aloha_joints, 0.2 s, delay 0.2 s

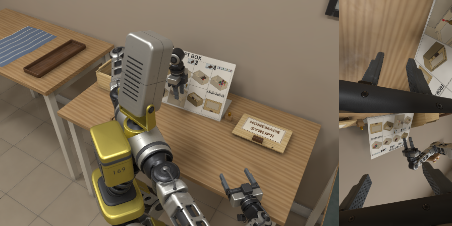R joints 91 91 -119 115 3 56 -119, 337 -214 160, 17 99 -4, -99 17 0, 90. L joints 99 77 -83 124 101 -96 172, 349 299 173, 6 -8 -100, 82 57 0, 40. Torso joints 350. Base. Camera -191 -792 1150, 30 68 -67, 91 -41 0
[1.728, 1.352, -1.455, 2.160, 1.762, -1.681, 3.010, 0.37, 1.594, 1.587, -2.082, 2.012, 0.048, 0.978, -2.081, 0.82, 0.350, 0.000, 0.000, 0.000]

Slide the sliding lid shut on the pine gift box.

[2.347, 1.240, -2.166, 2.140, 1.860, -1.471, 3.006, 0.37, 1.599, 1.589, -2.083, 2.014, 0.046, 0.978, -2.076, 0.82, 0.349, 0.000, 0.000, 0.000]
